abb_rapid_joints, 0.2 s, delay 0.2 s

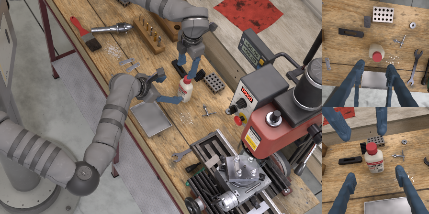R joints 76 33 -86 108 -161 67 -141, 639 -11 112, 67 37 -65, 49 -87 0, 90. L joints 99 -1 -96 34 -116 113 -155, 695 28 190, 2 -2 -100, 44 -90 3, 50. Camera 454 -928 1543, 9 51 -86, 100 -5 8
T_ROB_R: MoveAbsJ [76.2,33.2,-86.3,108.1,-160.6,67.3,-141.0], vmax, fine, tool0;
T_ROB_R: g_MoveTo 89.9;
T_ROB_L: MoveAbsJ [99.1,-1.3,-96.1,34.3,-116.3,112.5,-155.0], vmax, fine, tool0;
T_ROB_L: g_MoveTo 49.7;

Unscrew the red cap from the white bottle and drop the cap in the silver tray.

T_ROB_R: MoveAbsJ [72.2,25.4,-86.8,93.7,-161.1,59.8,-141.2], vmax, fine, tool0;
T_ROB_R: g_MoveTo 82.9;
T_ROB_L: MoveAbsJ [99.1,-1.3,-96.1,34.4,-116.3,112.5,-155.0], vmax, fine, tool0;
